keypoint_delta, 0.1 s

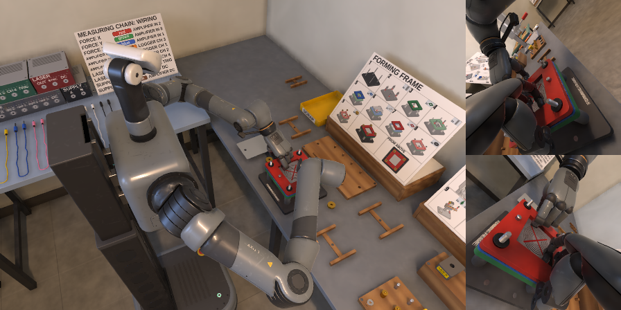R 252 928 715, 18 98 12, -28 -6 96, 19, tips 17 21 108, 26 69 108, 6 44 75, -13 40 67. L 153 928 802, 22 97 7, -58 7 81, 19, tips 17 -22 108, 26 -69 108, 6 -44 75, -13 -40 67. Base. Camera 1014, -2 74 67, 100 3 0

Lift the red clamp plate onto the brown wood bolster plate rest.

R501505500496499512505501483t501504499i500498498m500500498r500500498 L501504501507499490489502515t501497499i500503499m500500498r500500499 B500500500
